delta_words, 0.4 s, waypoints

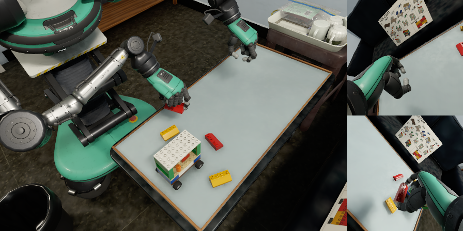R -41 544 521, 0 100 0, 90 0 -44, 38, tips 15 10 124, 16 83 125, 6 45 63, -10 42 56, -22 42 51. L 192 515 685, 0 100 1, -80 0 60, 6, tips 18 -32 106, 18 -62 108, 6 -43 74, -10 -40 66, -22 -39 60. Camera 699, -6 76 65, 100 8 0

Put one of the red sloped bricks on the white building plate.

R left 5 up 16 near 78 ccw 29 close 15t502521497i501479497m500500500r500500500l501499501 L near 1 close 1t500500500i500500500m500500500r500500499l500500500
